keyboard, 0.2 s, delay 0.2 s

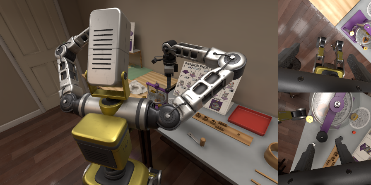R 134 404 706, 0 100 1, 20 -1 98, 48. L -175 267 809, 0 100 0, 95 0 -31, 110. Base. Camera 704, -5 54 84, 100 10 0

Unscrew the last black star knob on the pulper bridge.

R> a1 f13
